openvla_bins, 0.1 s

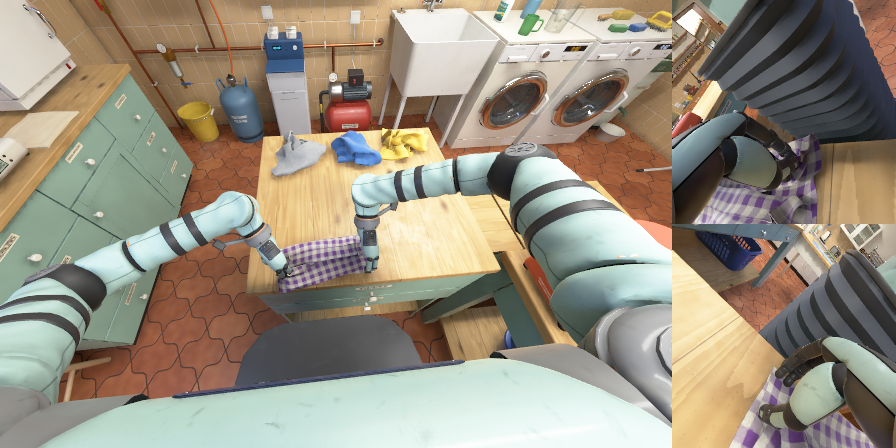R 93 102 636, 0 56 83, 4 83 -56, 32, tips 13 18 104, 18 62 105, 3 62 105. L -145 128 594, 3 56 83, -75 -53 39, 0, tips 16 -42 101, 18 -49 106, 4 -35 100. Base. Head -6 54. Camera 1426, 1 -53 -85

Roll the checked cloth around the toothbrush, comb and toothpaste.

129 128 127 128 128 128 78 129 136 126 128 123 127 128 126 127 128 128 128 128 128 128 0 128 128 128 128 128 128 128 128 128 128 128 128 128 128
